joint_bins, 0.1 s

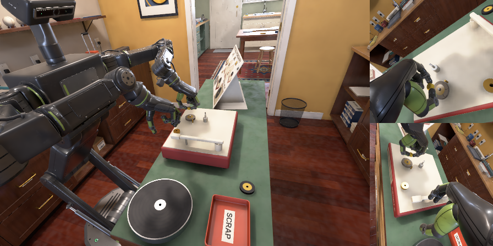R joints 99 37 -88 119 -102 62 -143, 420 -17 1022, 0 -1 -100, 64 77 -1, 59, tips 15 10 124, 24 84 126, 6 84 125, -10 40 66, -21 39 59. L joints 95 59 -96 132 53 -83 86, 433 212 960, 0 0 -100, -98 -18 0, 4, tips 17 -33 106, 18 -60 108, 6 -44 64, -10 -42 57, -22 -41 52. Torso joints 402. Base. Camera 691 -486 1377, -32 77 -55, 94 32 -9

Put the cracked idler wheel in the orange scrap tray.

128 128 128 128 128 128 128 159 128 128 128 128 128 128 128 128 128 128 128 128 128 128 128 129 128 129 128 130 127 127 5 128 128 128 127 127 128 128 128 128 128 128 128 128 129 128 128 128 128 128
